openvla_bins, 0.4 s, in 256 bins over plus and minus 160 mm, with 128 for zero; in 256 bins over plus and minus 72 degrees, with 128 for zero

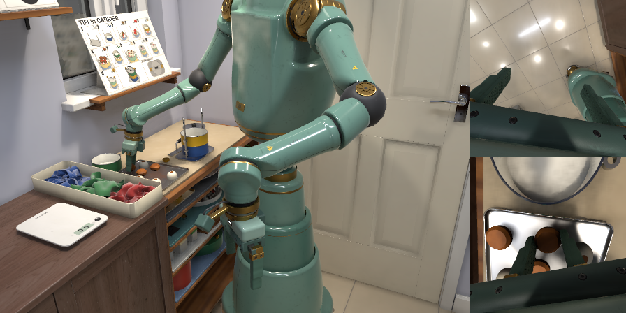R -410 37 1625, -18 89 41, 9 -40 91, 38. L 16 217 832, 3 92 40, -41 -35 84, 110. Base. Camera 1489, -3 -92 -40

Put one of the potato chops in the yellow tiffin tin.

127 105 117 128 128 128 80 128 128 128 128 128 128 255 128 128 128
